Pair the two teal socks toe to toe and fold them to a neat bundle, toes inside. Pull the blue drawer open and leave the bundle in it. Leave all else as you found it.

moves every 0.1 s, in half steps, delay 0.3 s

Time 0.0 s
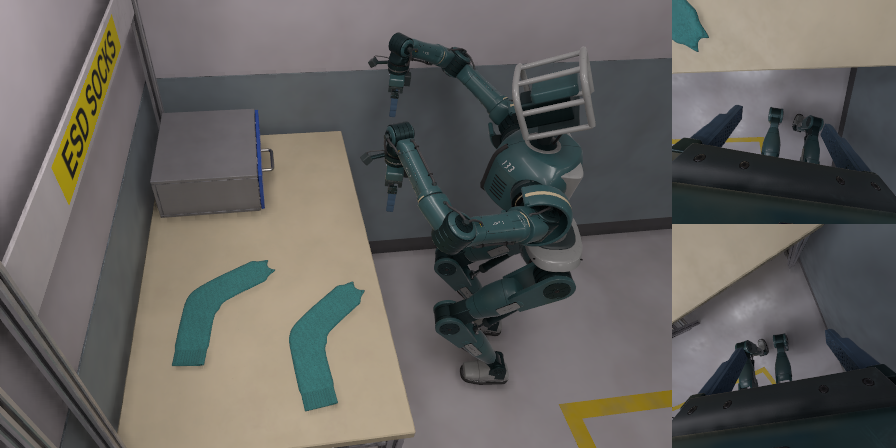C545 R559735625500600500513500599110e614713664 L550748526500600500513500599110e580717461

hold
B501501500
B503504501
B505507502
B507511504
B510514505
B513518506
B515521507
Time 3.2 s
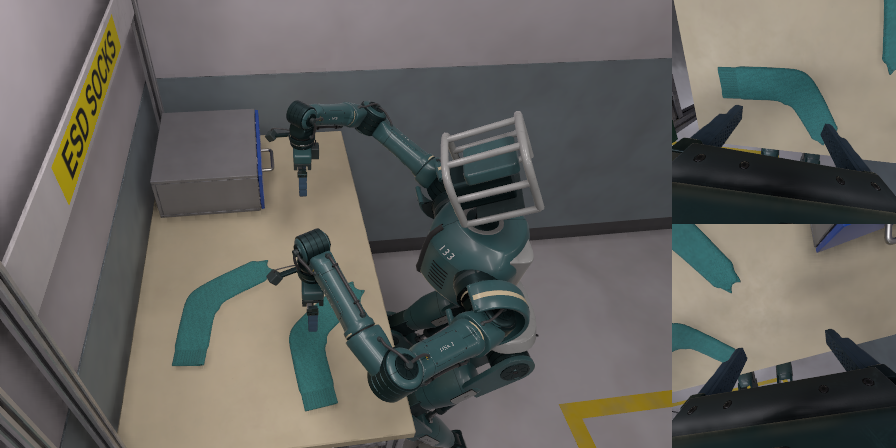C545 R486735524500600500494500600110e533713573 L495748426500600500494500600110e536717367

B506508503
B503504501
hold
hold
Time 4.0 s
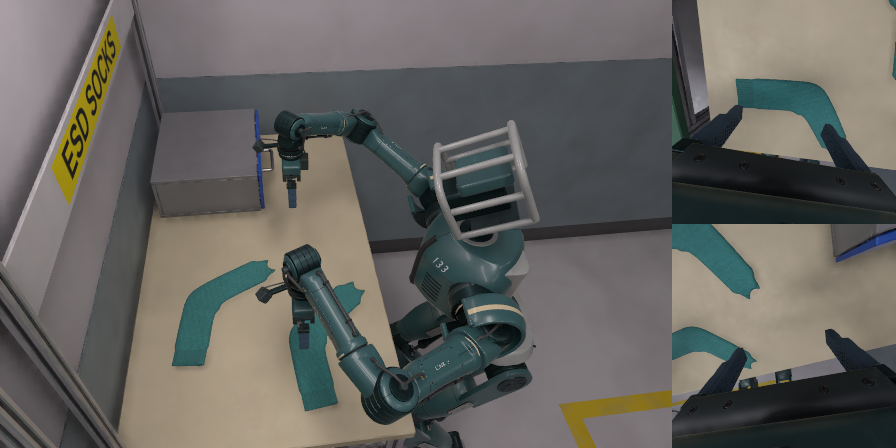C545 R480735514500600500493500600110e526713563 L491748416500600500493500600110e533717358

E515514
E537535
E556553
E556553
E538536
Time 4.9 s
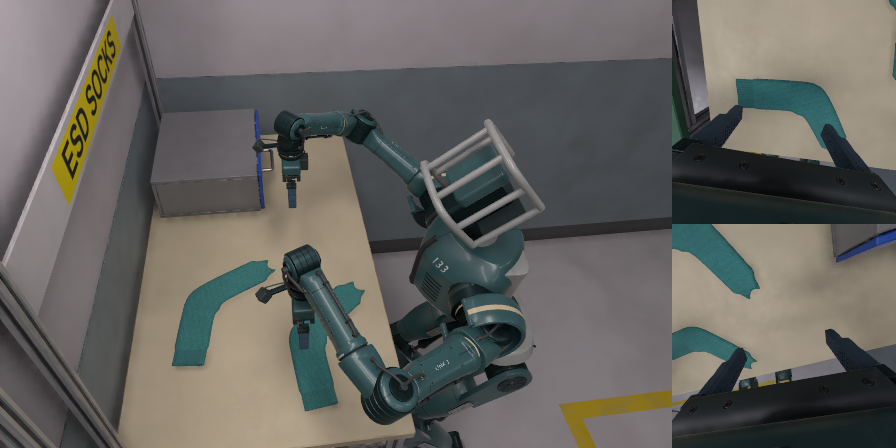C545 R480735514500600500493500600110e526713563 L491748415500600500493500600110e533717358

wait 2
R493514493500510500460e500496498 L478506499499500504460e499492504
R484528486500520500460e501490494 L456512500499502510460e499486508
R479538479500528500460e497488492 L437516500500502514460e494494513
R479542477500532500460e496492487 L428518498500502518460e488504515
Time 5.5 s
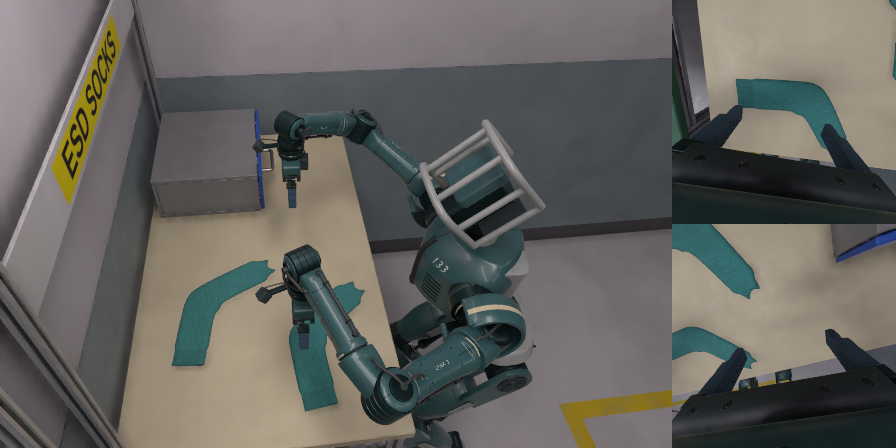C545 R480735514500600500493500600110e526713563 L491748415500600500493500600110e533717358

R477544477500534500460e490500487 L421522500500502518460e483510518
R477544477500536500461e486508486 L419524499500504518460e481512520
R475546475500536500500e484512484 L417524499499504520500
R475546473500536500500e483512480 L420526497499502520500
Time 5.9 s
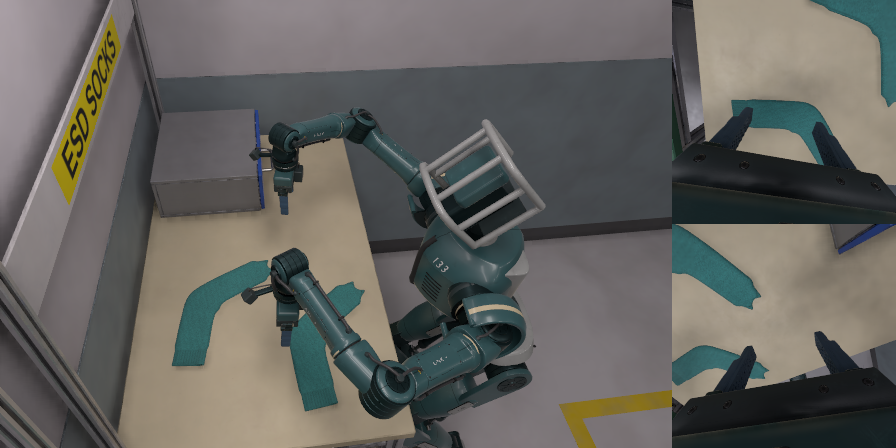C545 R476742510500600500512500599078e525711561 L479751415490600500494500600080e531716360

R475546473500534502500 L420524497499502520500
R475548475500534502500 L418524497499502520500
R477550475500536500500 L418524497499502520500
R477548475498536500500 L417526499500504518500
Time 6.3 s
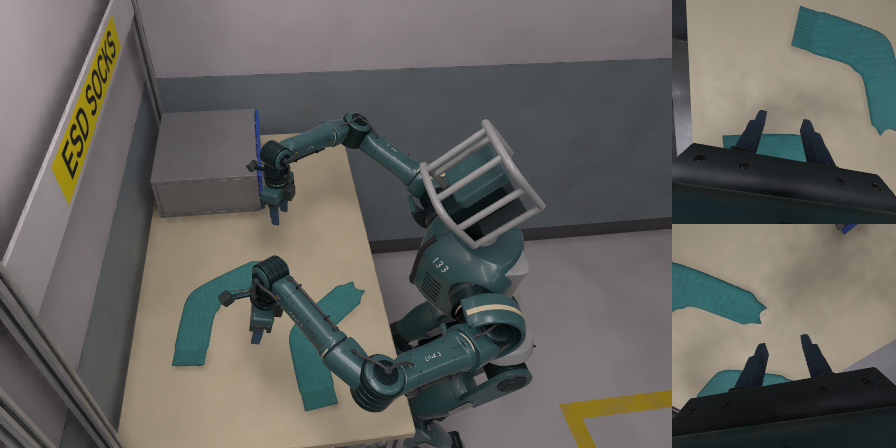C545 R470752504501600500538499592042e522713557 L461756415477597500496500600044e528719365

R477548475498536500500 L419528499499504520500
R479548477500534500500 L425532500499502520500
R481548479500534502500 L428538498499502520500
R481548479500532502500 L431544501500502518500
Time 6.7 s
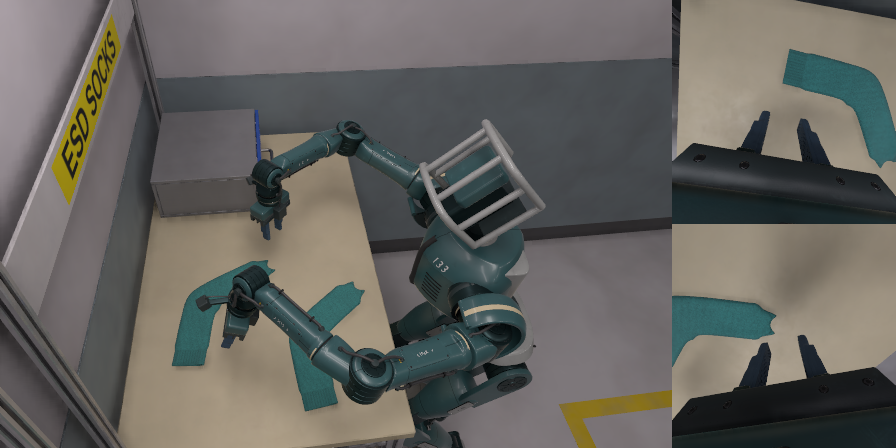C545 R465763499500600500562500579039e518717552 L443762415464593500498500600040e523723371

R480546481500522500500 L437552500500502512500
R482542482 L448556499
R486538486 L462552499
R491528491 L476540499
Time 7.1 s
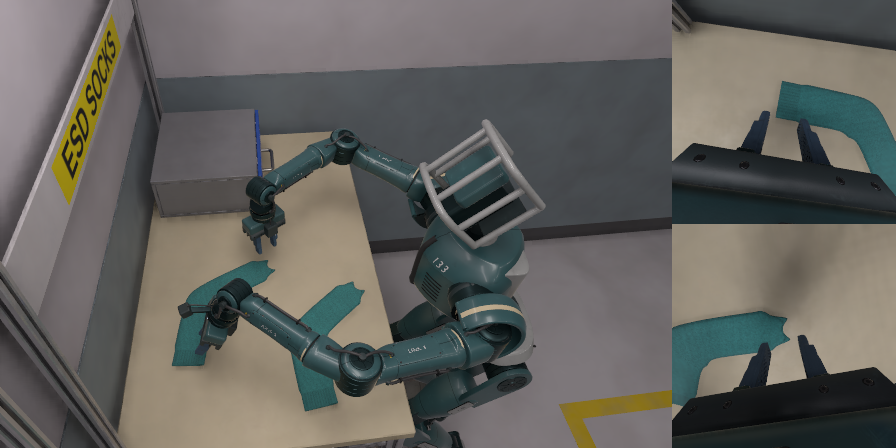C545 R460773494500600500580500560039e514721547 L428770415452588500500500600040e519730378

R497514496 L488522498
R498504498
hold
hold
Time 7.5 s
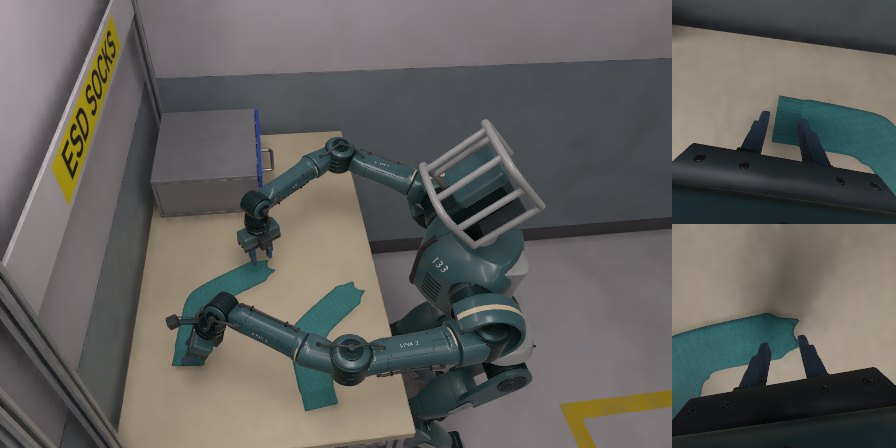C545 R457782491501600500582500557039e512725543 L419780414450587500501500600040e516736386

R500502500 L500502500
R500512500 L500512500500498500500
R500526498500502500500 L502524500
R500530498 L502528502500498502500
R500526498 L502526502
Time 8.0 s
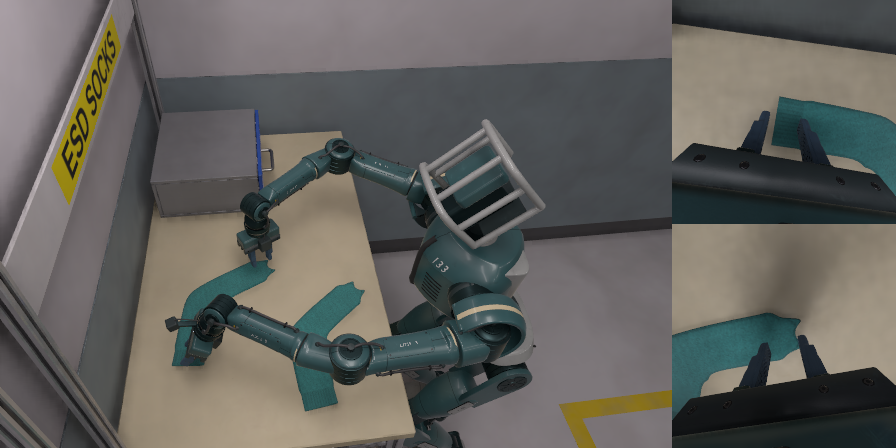C545 R457782491500600500582500557039e511725543 L419782414450587500501500600040e516737387

R500518498500500502500 L500520502
R500516498 L500514500
R500512500 L500512500
R500510500 L500510500
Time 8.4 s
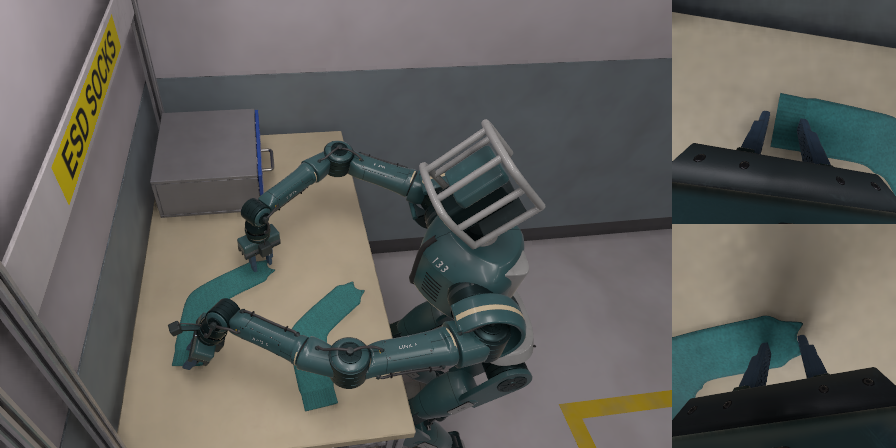C545 R457788490500600500582500557039e511728543 L419787415449586500499500600040e516739386

R500510500 L500510500
R500510500500500500490 L500512500498500498490
R496510497500500498500 L501512504
R494510497500500498490 L501510506498498498484
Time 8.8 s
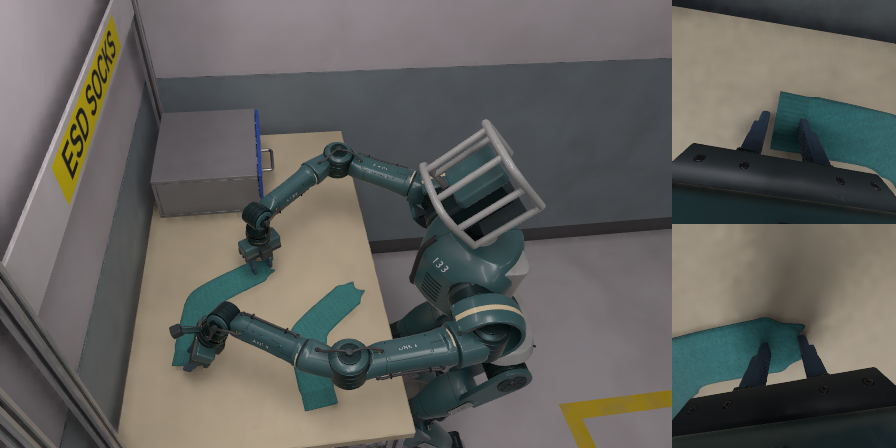C545 R457790490499600500582501557039e511729543 L419789415449586500499500600040e516741386

R493510495500500498490 L499510506
R491510495502500498490 L499512508498500498490
R491508495502500498491 L501510510
R493508495500500498493 L501510508500500498494
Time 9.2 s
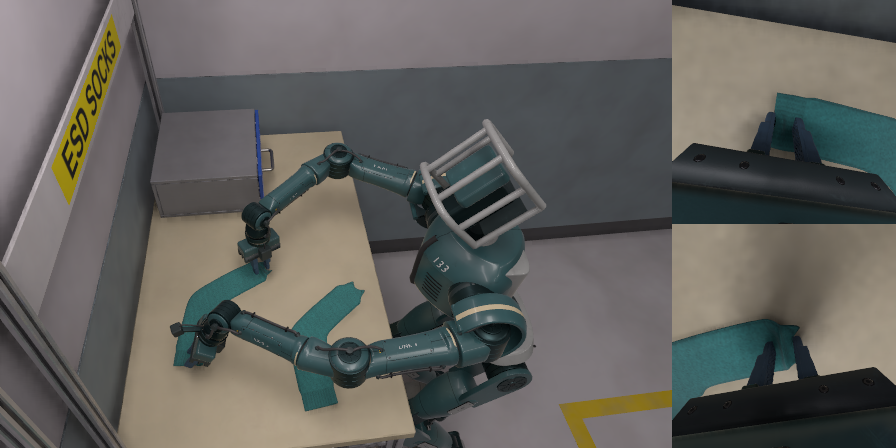C545 R456790490499600499582501557025e511729542 L419789416449586499499500600021e516741387

R493508495500500498495 L499510510500500498495
R493508495 L499510508
hold
hold
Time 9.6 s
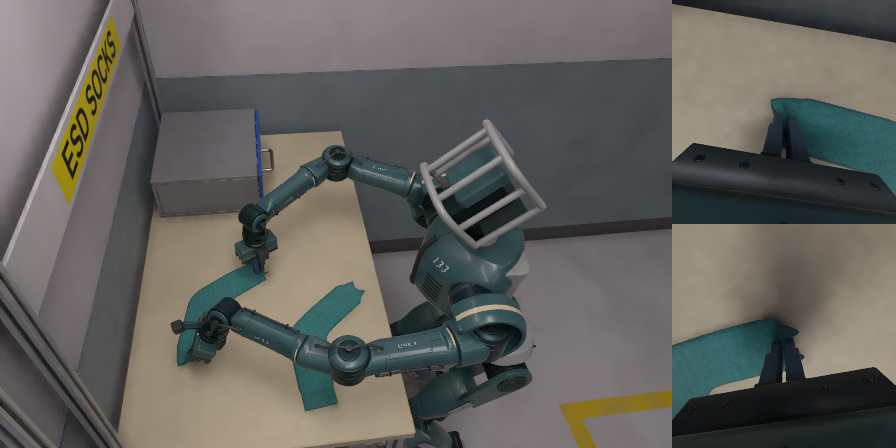C545 R455790488499600500583501556006e510730540 L419789418449586500499500600003e516741389

R498510500
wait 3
R504492499 L506492501
R508474497 L512470500
R515452496 L517444494
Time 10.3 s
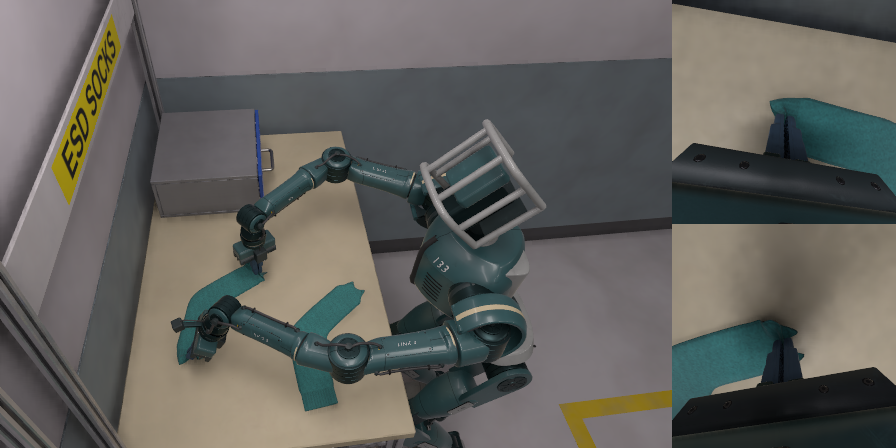C545 R454790488500600500583500556003e509730538 L419789419449586499498500600004e516741390

R521436493500498500500 L525428491501498496500
R530428490500494500500 L541422483502496488500
R540428487500492500500 L557426481503492480500
R555434483500490500500 L576436476503490476500e517456460
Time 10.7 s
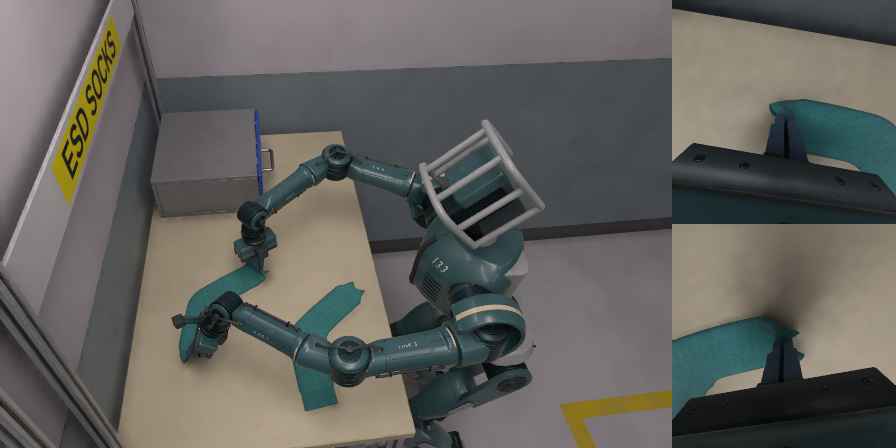C545 R455785487500600500583500557003e510727539 L421783418450586499499500600004e516738386

R563448480500490498500 L588456475503492476500e523468447
R574460478500490498500 L597476470503492474500e528480439
R582472473500490498500 L601488469503490474500
R586482473500490500500 L603492467503490474500
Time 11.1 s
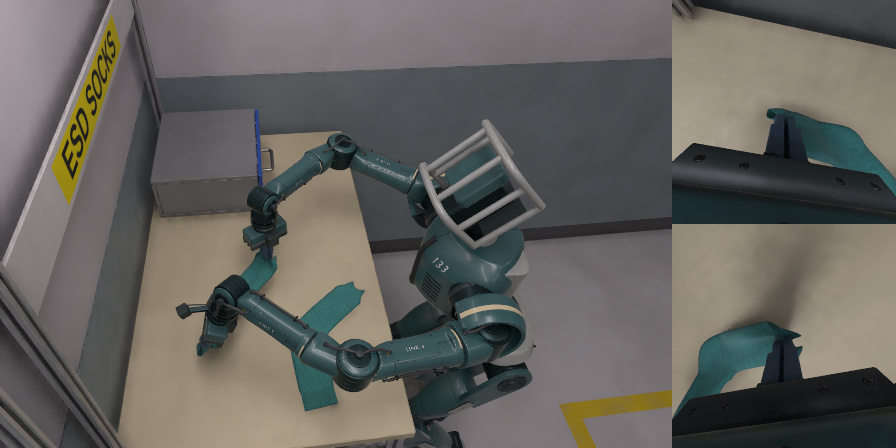C545 R464770484499600500579501561003e513720542 L433767414460592498493499600004e519729378

R586488473500490500500 L603492465503490474500
R590494474500490498500e509482505 L603494465503490474500
R591498472500490498500 L601496467503492474500e539498449
R588510473500490498500 L601502467503492476500e541502449
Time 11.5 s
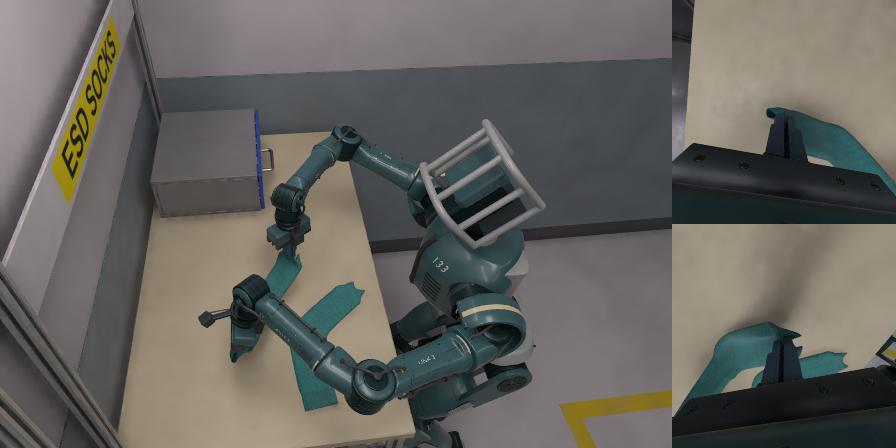C545 R481763479499600500574500567003e515715546 L454763407477597498487498599003e526726365

R582524477500492498500 L599514471501492478500e543506451
R571542481 L594538476
R561556484 L583558481501498494500
R548566486 L569572485
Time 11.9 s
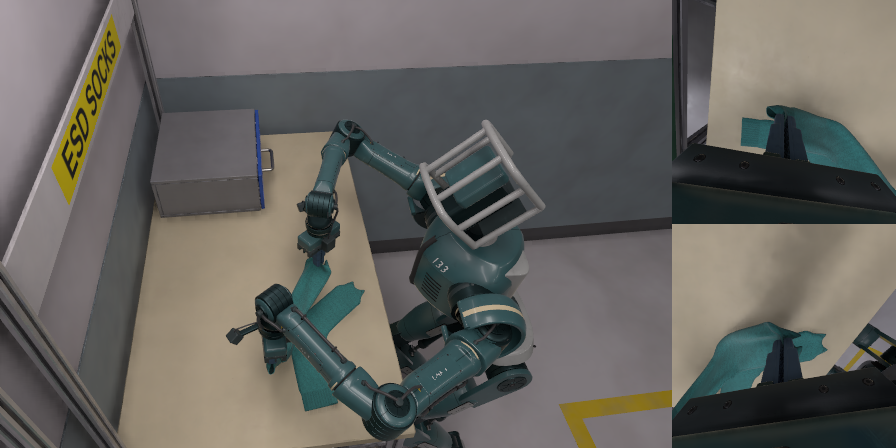C545 R501763473500600500569500572003e517712546 L476762400494600500480499598003e535726353

R538572489 L554578487
R525566491 L540576491
R517558494 L527568494
R510546497 L517552496
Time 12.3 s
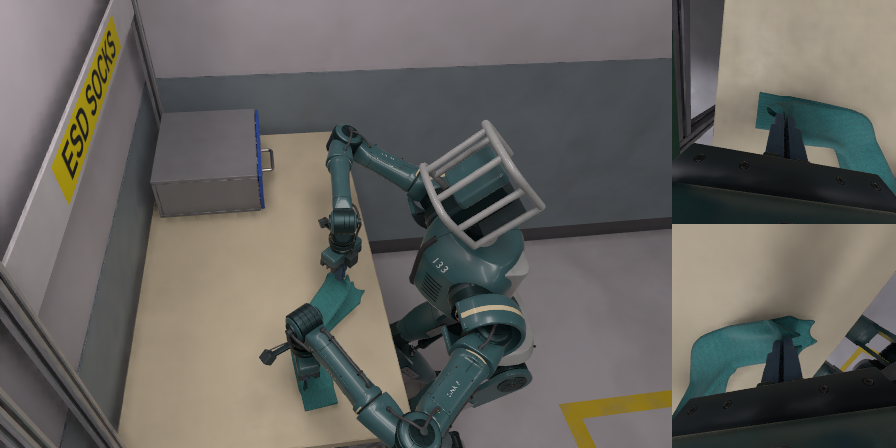C545 R515774469500600501568500573003e515715544 L494773395499600500478500597003e545732342

R506534499e495512493 L510536499
R504518501e498502498 L504520501
L502506500
hold
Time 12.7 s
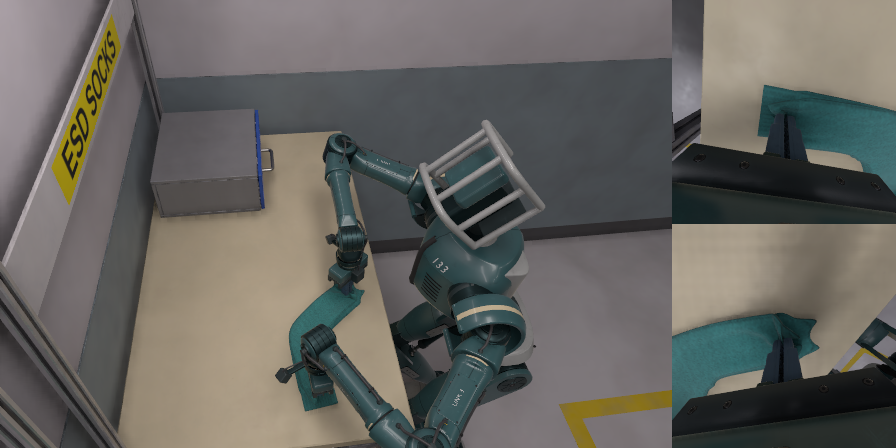C545 R519787468500600500568499573003e512721541 L500788394500600500478500597003e550738338

hold
R502500500500498500514 L500504498500500498514
R505502505 L503504494
R507502509500500500524 L504502488500500500526
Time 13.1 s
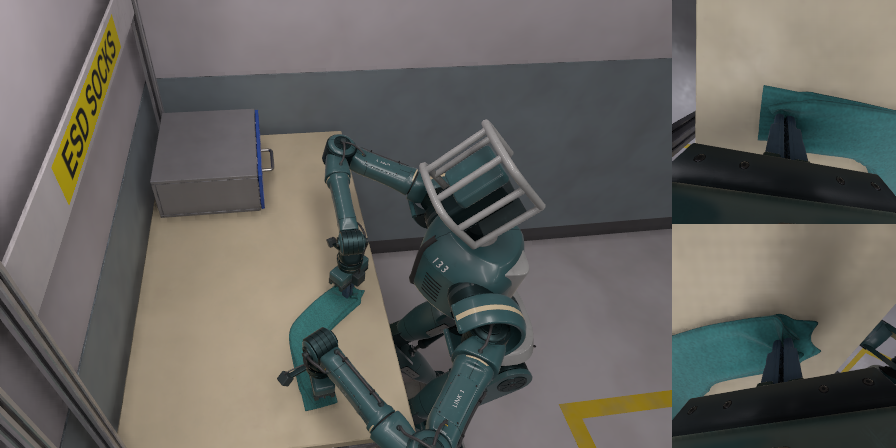C545 R519789468500600500568500573003e512721541 L501790394500600500477500597003e551739337

R509500511 L504502484
R511500511500500500519 L504502484500500500522
R511500511 L504502484
R509500509 L504502486
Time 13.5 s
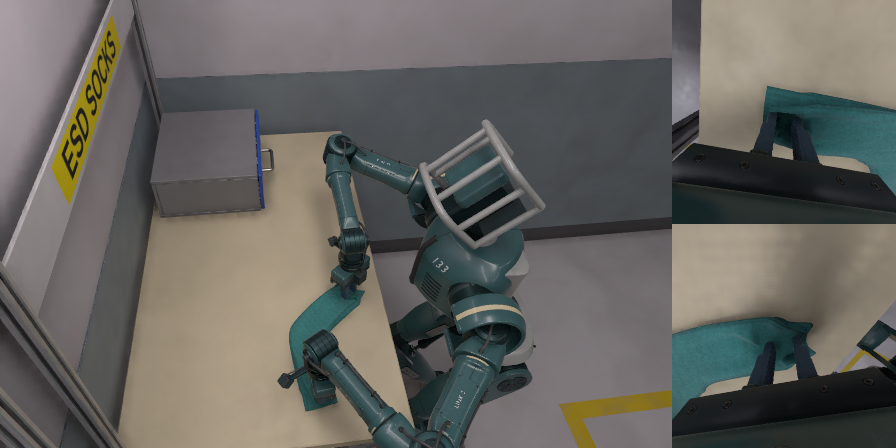C545 R521789469500600500567500574030e512721542 L502790392500600500477500597026e552739337

R505502507498500502500 L501502490504500501500
R502504502493500505500 L501504494506500501500
R500506500493500507500 L500506498508500501500
R500506500493500505500 L500506500508498501500
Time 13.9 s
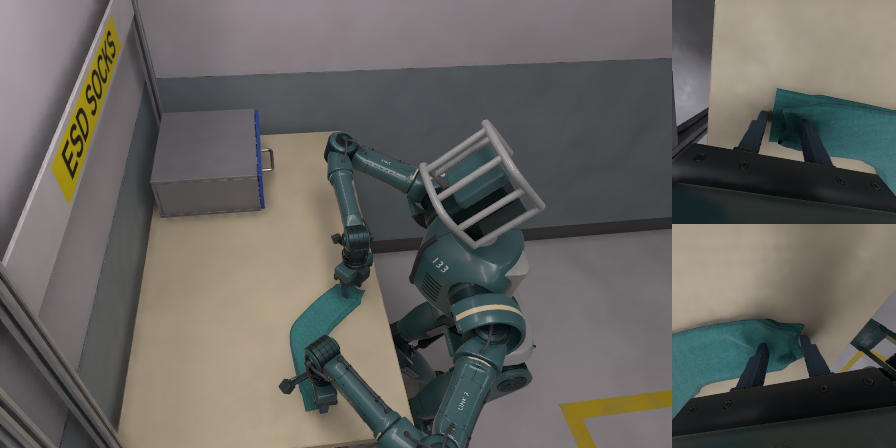C545 R523789471500600500567500574044e513721544 L502790389500600501478499597044e555739335

R500506500
R500506500500500500489 L500506500502500500489
R497506496 L497506504
R493506493500500500482 L497506510498500500482
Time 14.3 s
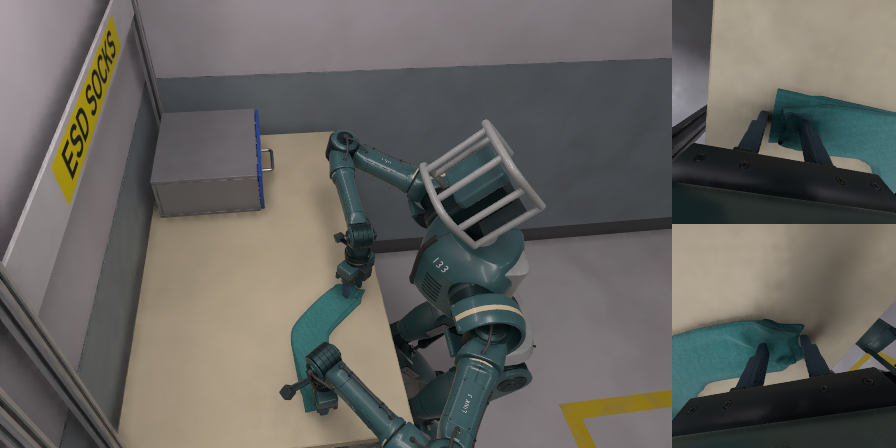C545 R523790471495600495567507574044e514721547 L502790389499600507477493597044e558739334

R491506493 L497506510
R493506493500500498490 L497506510498500498490
R493506491502500498490 L497506510500500498490
R493506491502500498492 L497508510498500500485
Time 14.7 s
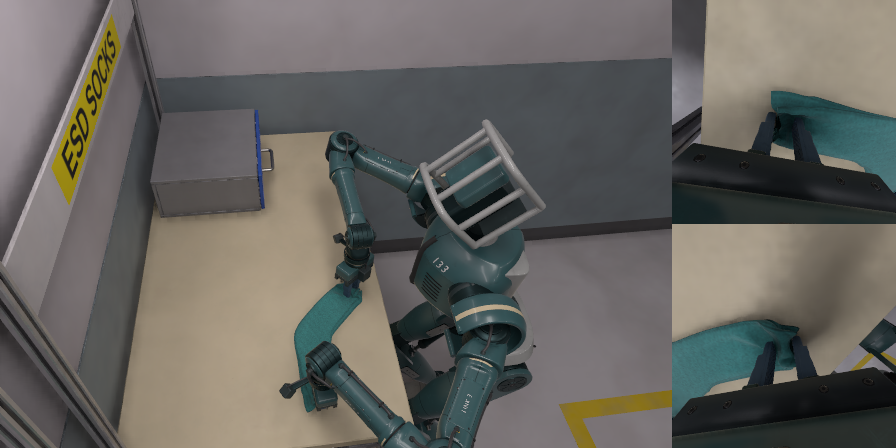C545 R522790470495600494567508574022e514722547 L502790390498600507477493597023e557740334

R491506491500500500494 L498506512
R493506493 L499506510
R495506495 L499506508500500498500
hold
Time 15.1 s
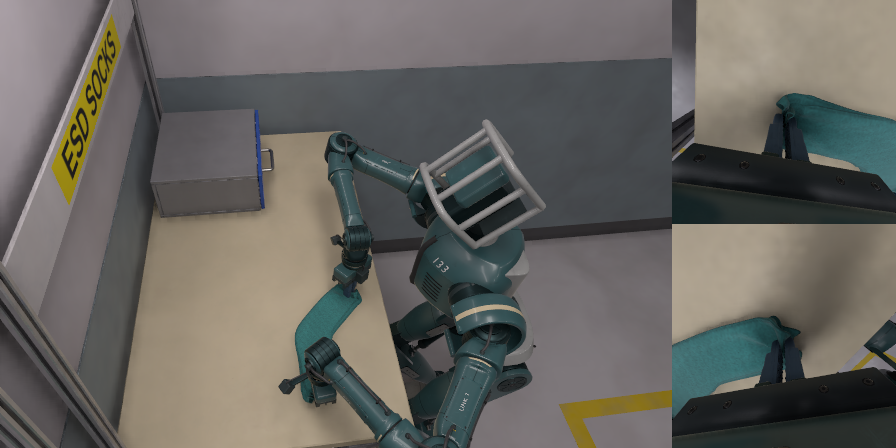C545 R520790468495600494567507574005e513722545 L501790393498600507477493597005e555740335

R498506498502500498490
hold
hold
R498488498 L500506500506502501500
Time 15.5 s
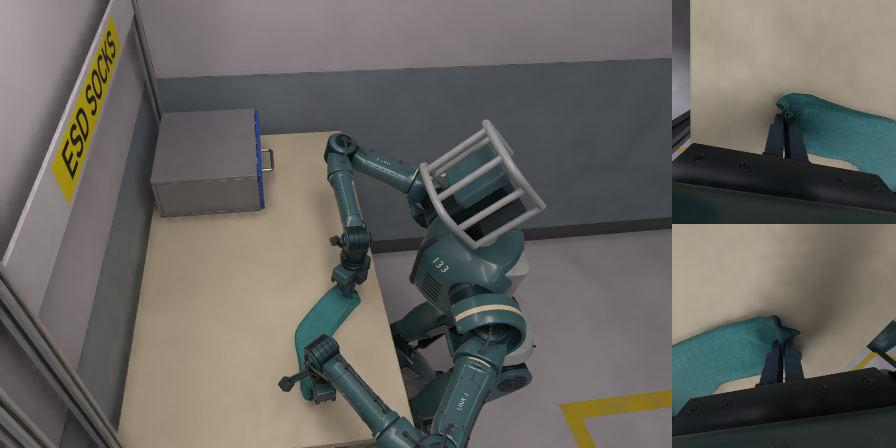C545 R520790468495600494567508574004e513722544 L501790394499600507477493597005e554740336

R497468494500498500500 L500506500512502504500
R492448483502492498500 L500504500516502504500
R486438472506484497500 L500504500518502502500
R479440459509478495500 L500504500522502503500
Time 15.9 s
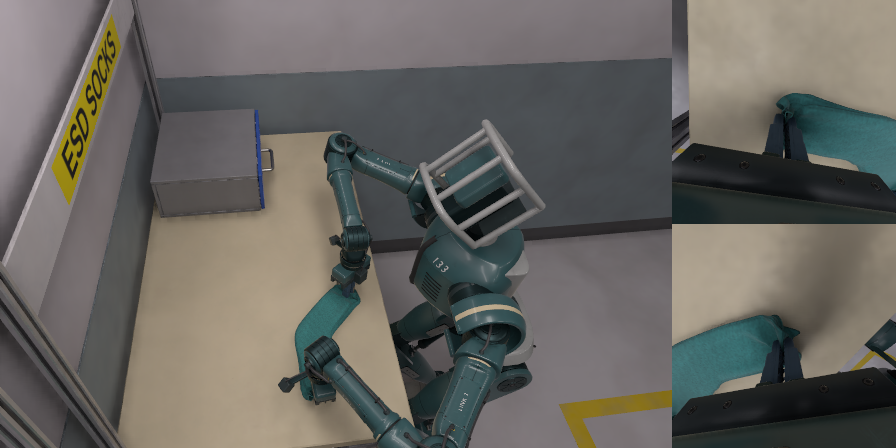C545 R519788467495600495567507574004e513721544 L501790394498599510478490597005e555740335

R473448446509476495500 L500502500524502505500
R468460435509476495500 L500502500524502505500
R467474427509476495500 L498500500522504505500
R466492425509474495500 L498500500522504505500
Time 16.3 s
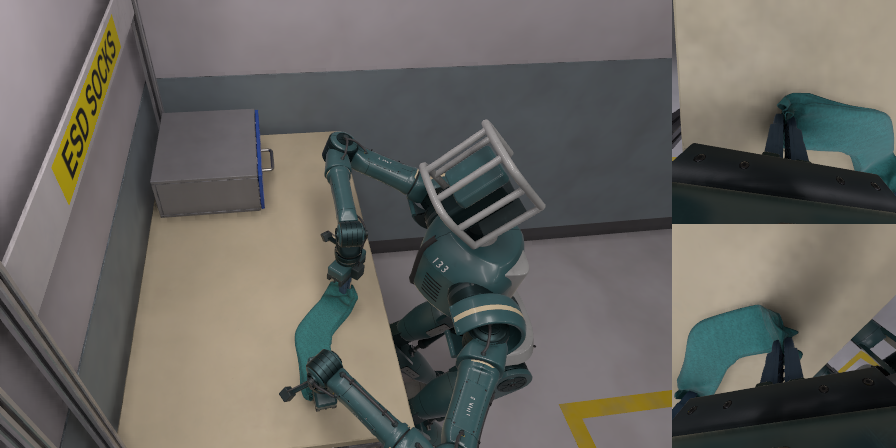C545 R516775460498600499557502582004e512716538 L501790394495597524480476595005e560741332

R463510427508474497500e496508409 L500500502524502505500
R465530433508474497500e499518413 L500500502518502504500
R468546439508474497500e501530419 L500500502512502504500
R474558454506478497500e501538436 L500498502
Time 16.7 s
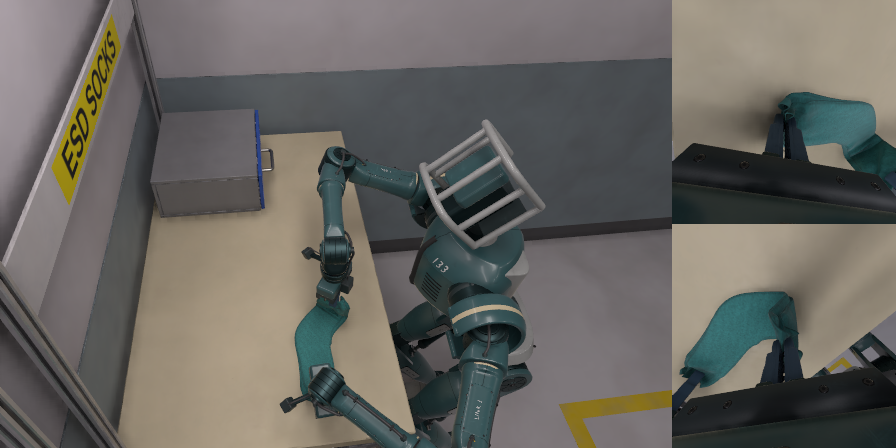C545 R508771445502600506541493591004e510715519 L501790393493592539483460590005e567742330

R484558468504484497500e502534454
R490550483502490500500 L500498500
R495538493
R498522500 L500498500
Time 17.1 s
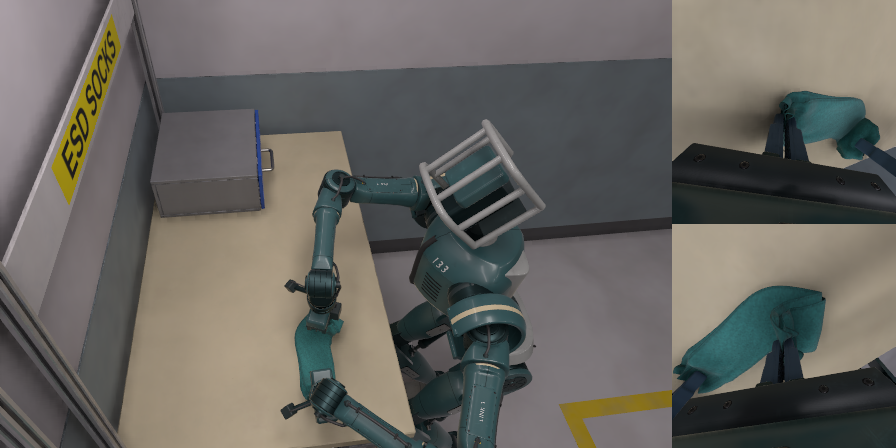C545 R502781433504599513524487596004e510720502 L501789394491588546484453587005e570743329

hold
hold
hold
R500500500
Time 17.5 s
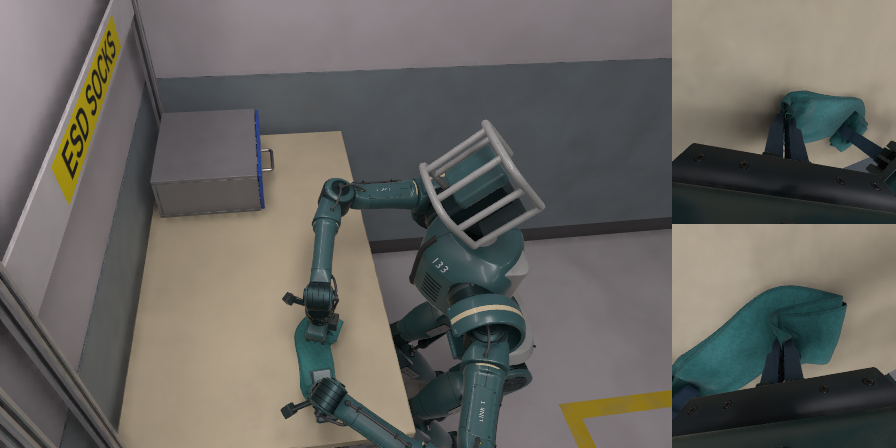C545 R502788431503599513522486597004e510725498 L501789394491588546484453587005e570743329

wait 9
R500500500500500500514
R499500496494500501512
R497496490488500502515
R496494485481500504500
R495492479477500505500
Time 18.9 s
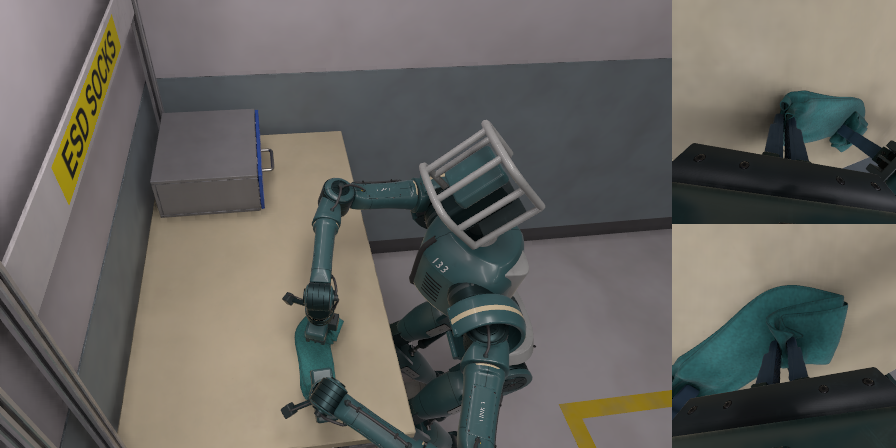C545 R502788431503599513522487597016e510725498 L501789394491588546484453587005e570743329

R492492473473500506500
R490490468469500508500
R492480471471500506500
R495466477477500505500
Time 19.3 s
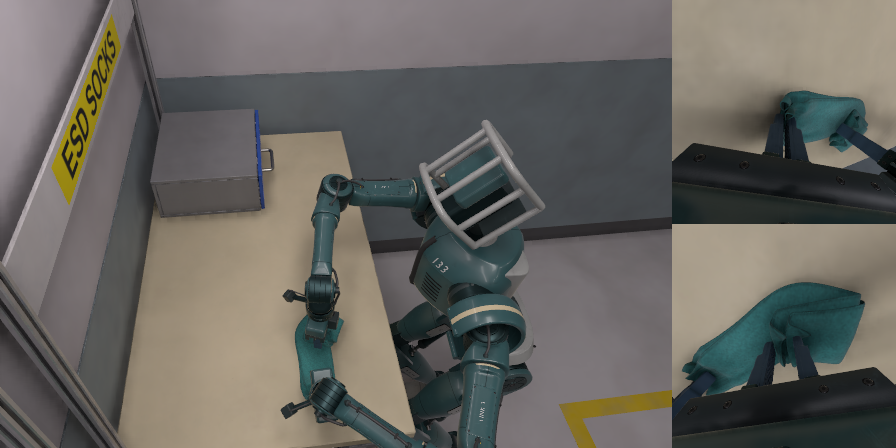C545 R500786427500600498522502598026e509725503 L501789394491588546484453587005e570743329

R497452492487500504500
R497440508
R498434530496502501500
R495432550490506503500
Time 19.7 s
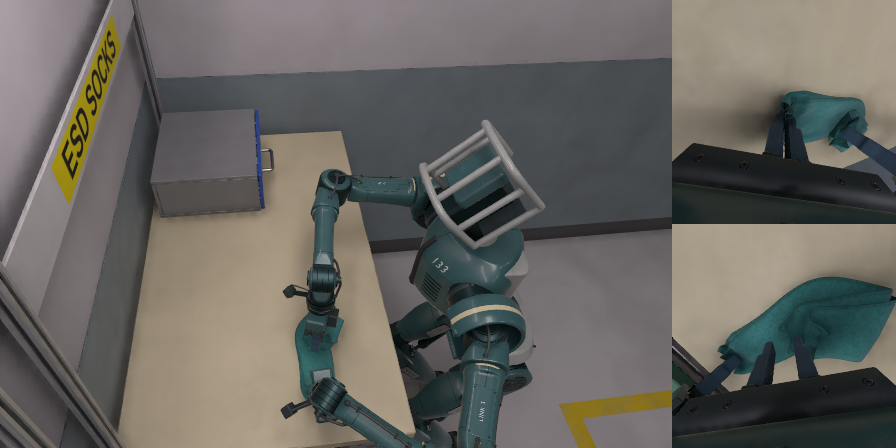C545 R499780422495598479521522595026e508725508 L501789394491588546484453587005e570743329

R484448573485510506500
R478468586483512508511 L500496500498500500500
R475482594483514510500 L500482502490502499500
R475484600481514510500 L499466504480506499500
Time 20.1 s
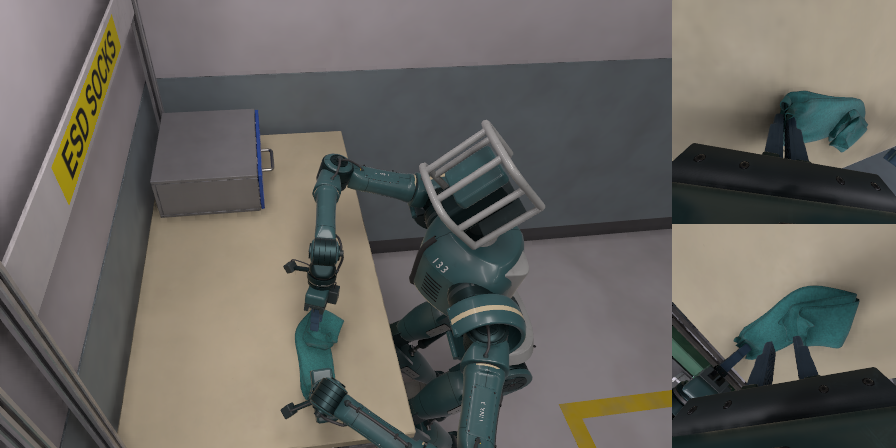C545 R498766430492596473524528593026e509719517 L501789394491588546484453587005e570743329

R475484600481514508500e540514622 L498452514474508501500
R472486601481514508500 L499446524467508502500
R474486602483514510500 L499444534466510501500
R476486602483514510500 L499448540466510499500
